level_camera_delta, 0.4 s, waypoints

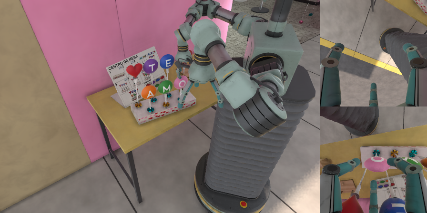R 113 710 1099, 6 100 -2, -99 6 9, 72, tips 0 -44 146, 38 22 147, -38 22 147. L 123 505 615, 0 100 0, 1 0 100, 142, tips 0 82 146, 71 -41 147, -71 -41 147. Base. Camera 988, -3 66 75, 100 4 0

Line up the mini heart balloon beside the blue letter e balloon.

R525438493500500502501t500500500i500500500m500500500 L500500500500500500500t500500500i500500500m500500500 B500500500
